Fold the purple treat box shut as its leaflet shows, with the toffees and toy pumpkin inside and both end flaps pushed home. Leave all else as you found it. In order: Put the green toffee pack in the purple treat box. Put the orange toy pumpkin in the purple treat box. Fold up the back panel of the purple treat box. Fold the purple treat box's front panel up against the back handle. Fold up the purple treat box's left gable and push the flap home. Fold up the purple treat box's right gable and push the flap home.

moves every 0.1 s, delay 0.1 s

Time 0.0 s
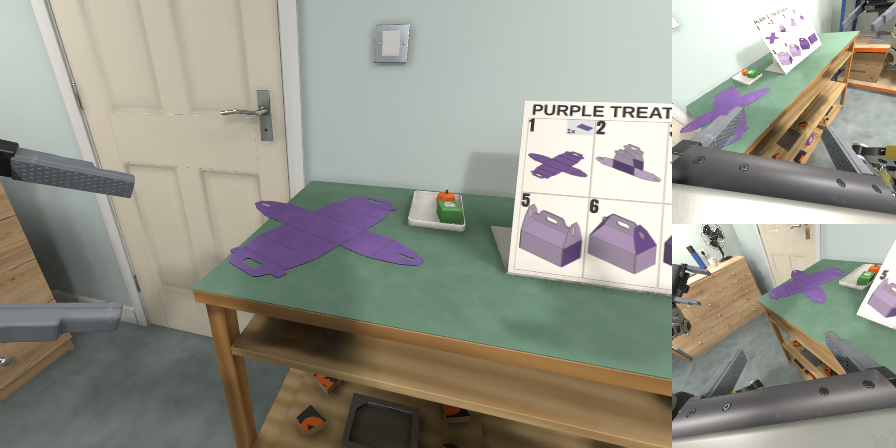C526 R563532288437542566573504568110e616577237 L460530305580538546529543415110e382571264 E509525

hold
E491510
E470535
E446564
E431582
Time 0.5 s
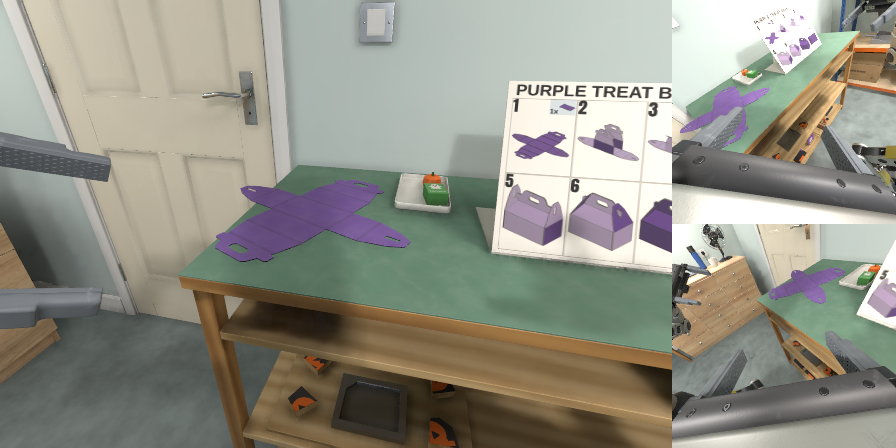C533 R557529295431542559566504575110e614575250 L452527301575538554538543418110e379568252 E503532

E435577
E456552
hold
hold
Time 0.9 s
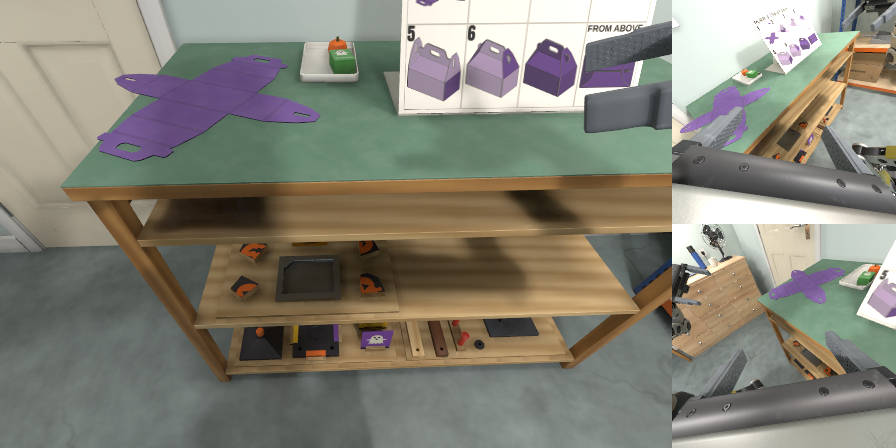C548 R540524308419542542548504588110e606569278 L437522291561538570555543429110e376562227 E490547

hold
hold
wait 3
R500497500e500496500 L500496500e500497500
R500490500e500490500 L500490500e500490500
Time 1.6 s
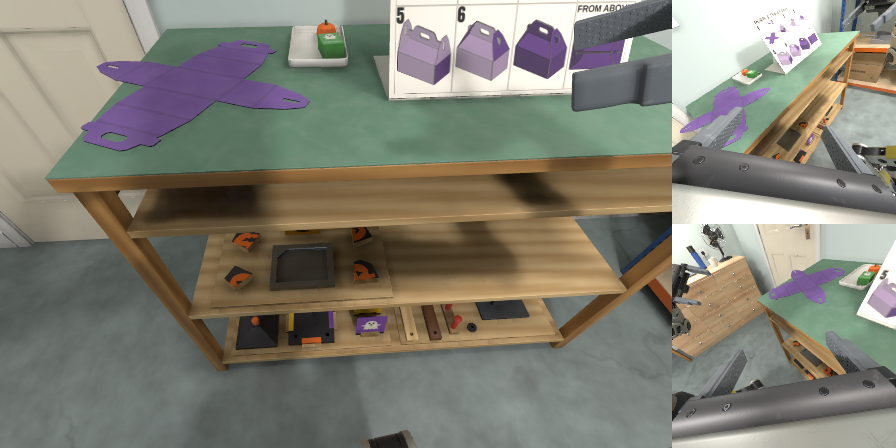C548 R540523309419542541547504588110e606569279 L437521291560538570556543429110e376562226 E490548

R500484500e500484500 L500484500e500484500
R500479500e501479501 L500479500e499478500
R500474500e503473502 L500474500e497473500
R500474500e503474501 L500475500e497473500
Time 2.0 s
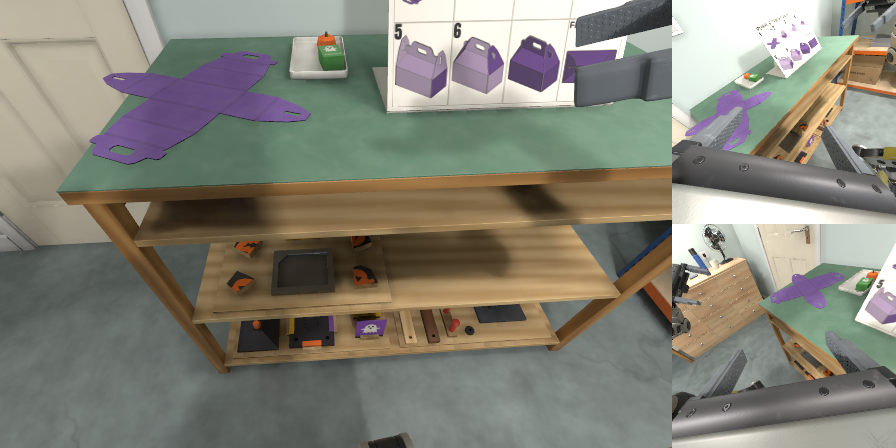C548 R540522309419542541547504588110e607567279 L437520291560538570556543429110e375560226 E490548

R500479500e500480500 L500480500e500480500
R500480500e500480500 L500480500e500480500
R500481500e499481500 L500481500e500481500
R500481500e499481500 L500481500e500481500
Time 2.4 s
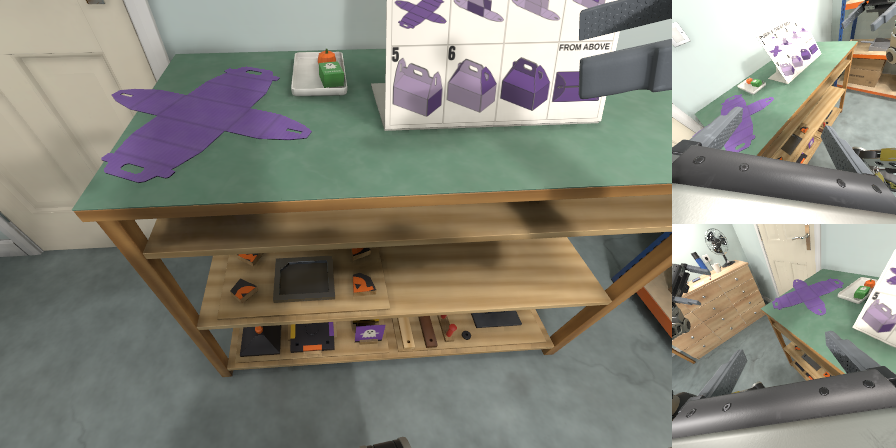C548 R540522309419542541547504588110e607567279 L437520291560538570556543429110e375560226 E490548

R500481500e500481500 L500481500e501481500
R500481500e500481499 L500481500e500481500
R500480500e500480500 L500480500e500481500
R500481500e499481500 L500481500e501481500
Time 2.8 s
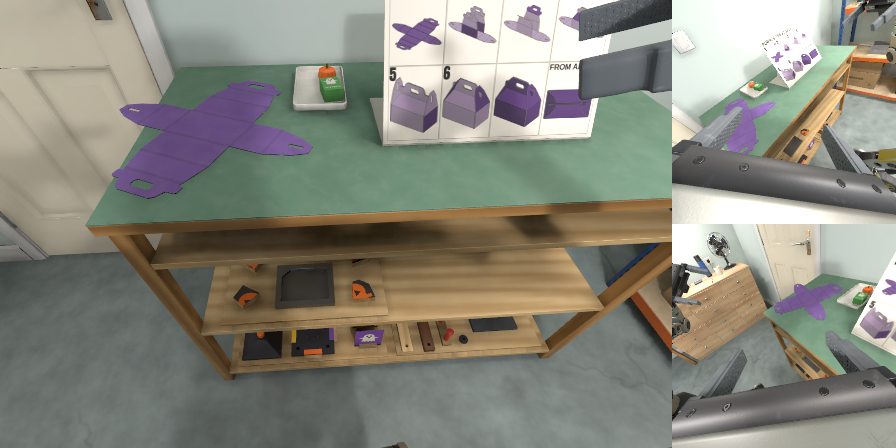C548 R540522309419542541547504588110e607567279 L437520291560538570556543429110e375560226 E490548

R500481500e499481500 L500481500e501481500
R500482500e499482499 L500482500e501482500
R500485500e497486498 L500485500e503487500
R500492500e497493498 L500492500e503494500
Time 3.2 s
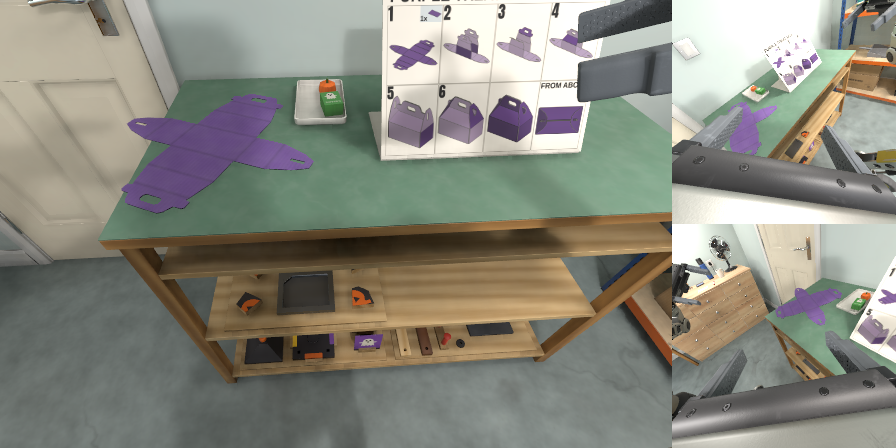C548 R540523309419542541547504588110e606568279 L437521291560538570556543429110e376561226 E490548

Le502498500
hold
L500499500
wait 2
B500500503
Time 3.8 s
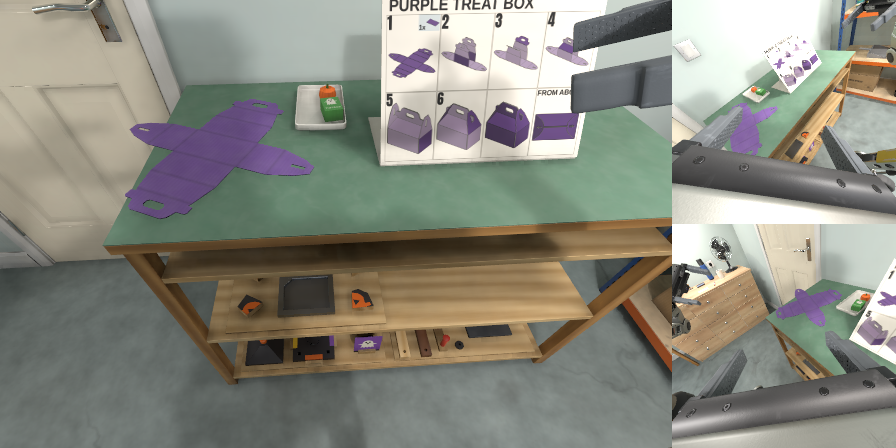C548 R540524309419542541547504588110e606569279 L437522291560538570556543429110e376562226 E490548

B500500512
B500500524
B500500536
R499500500 B500500548
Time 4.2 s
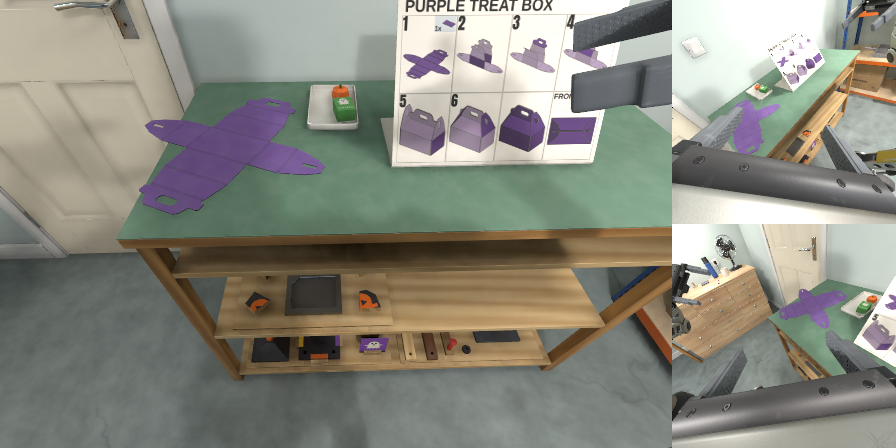C548 R540524309419542541547504588110e606569279 L437522291560538570556543429110e376562226 E490548

L499500499 B500500558
R499499500 B500500565
B500500570
B500500574
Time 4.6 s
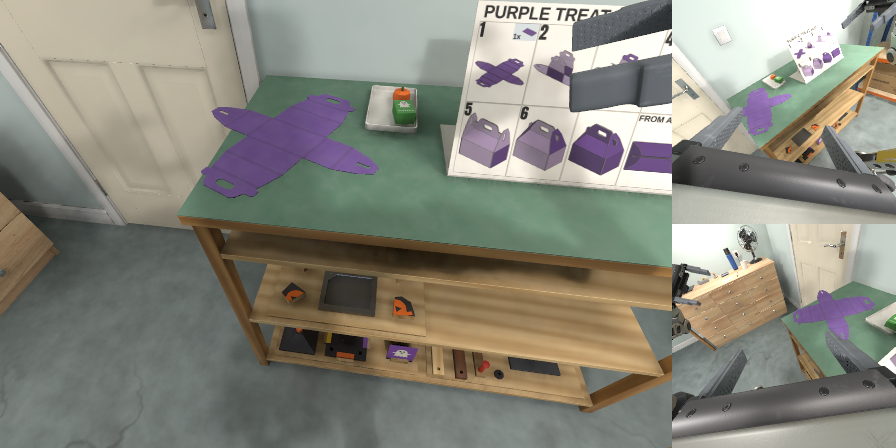C548 R539524309419542541547504588110e606569279 L436522290560538570556543429110e377563226 E490548

R500500500 B500500576
B500500576
B500500572
R500500500 B500500567
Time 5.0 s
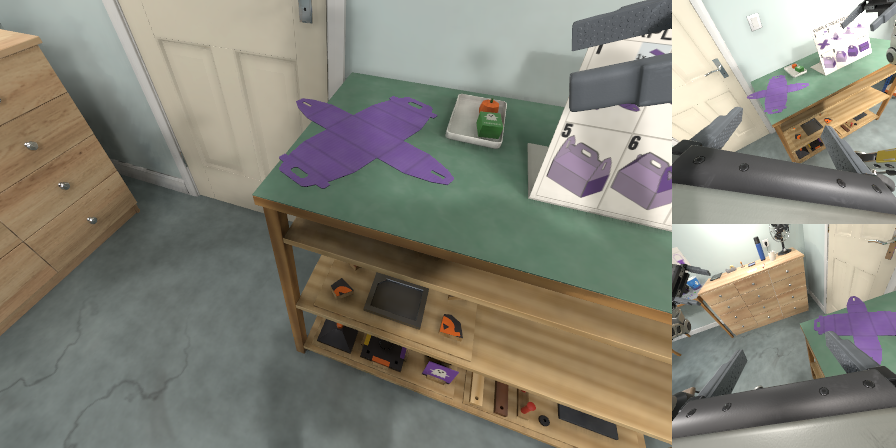C548 R539524309419542541547504588110e606569279 L436522290560538570556543429110e377563226 E490548

B500500560
B500500551
B500500540
B500500528
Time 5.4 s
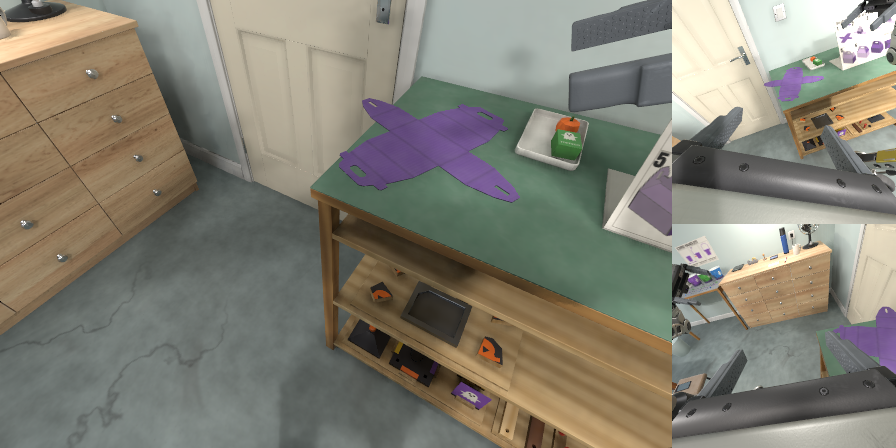C548 R539524309419542541547504588110e606569279 L436522290560538570556543429110e377563226 E490548

R501500500 L501500501 B500500515
B502500505
R501500500 B511500500
B524500499
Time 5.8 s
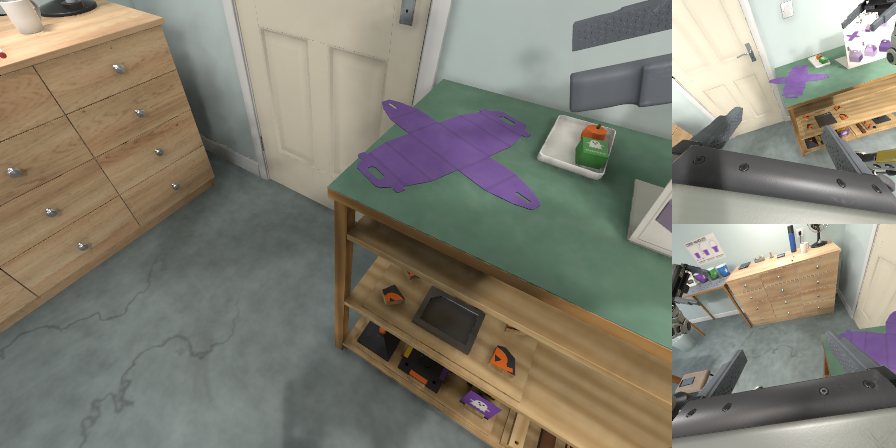C548 R540524309419542541547504588110e606569279 L437522291560538571556543429110e376563226 E490548

R500501502 B537500500
B547500500
L500500501 B555500500
B560500500
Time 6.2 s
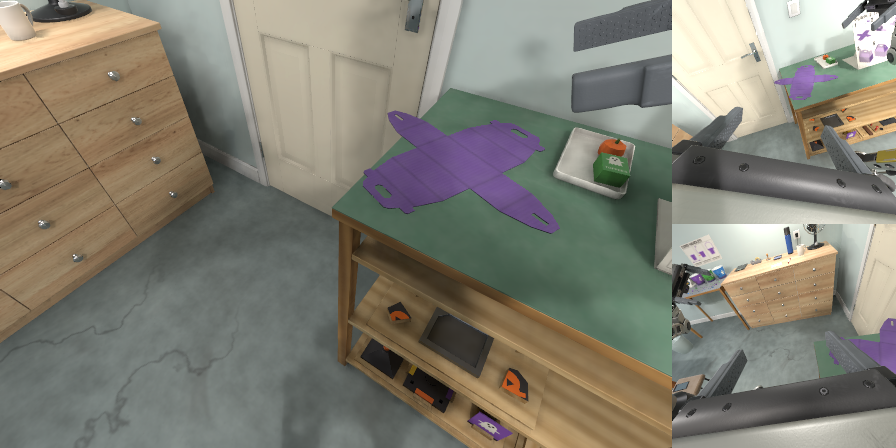C548 R540524309419542541547504588110e606569279 L437522291560538571556543429110e376562226 E490548

B563500500
B562500500
B558500500
B552500500
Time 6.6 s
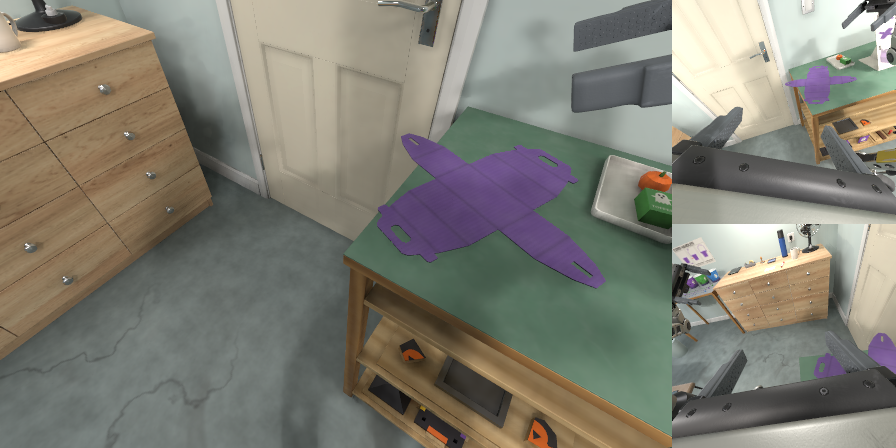C549 R540524309419542541547504588110e606569278 L437522291560538570556543429110e376562225 E490548

B544500500
B533500500
B521500500
B508500499
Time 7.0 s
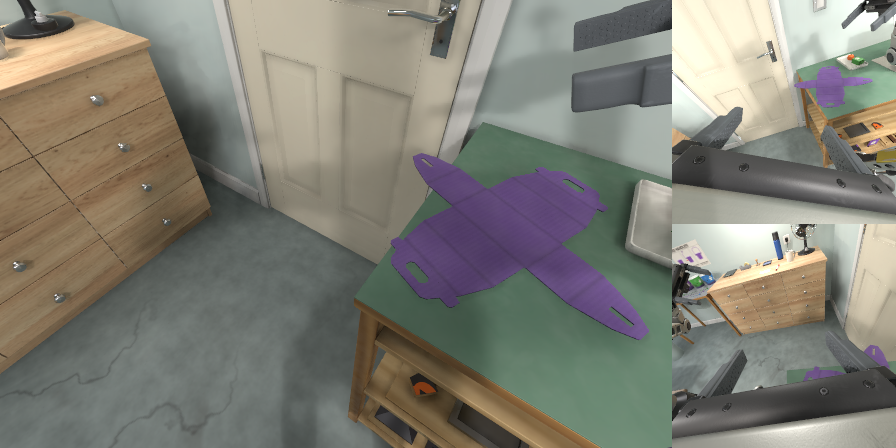C549 R540524309419542541547504588110e606569278 L437522291560538570556543429110e376562225 E490548

B501500494
B499500484
B500500472
B500500460
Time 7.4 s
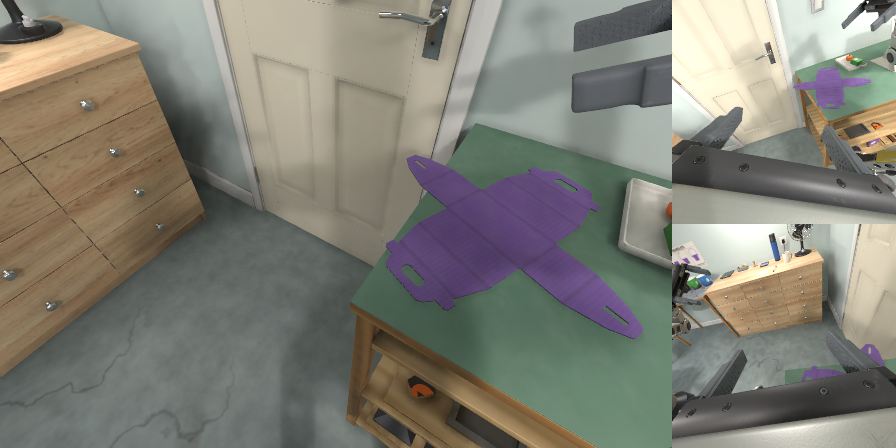C548 R540524309419542541547504588110e606569279 L437522291560538570556543429110e377562226 E490548

L501500500 B500500450
R501500499 L501500500 B501500442
L501500501 B501500435
B500500429
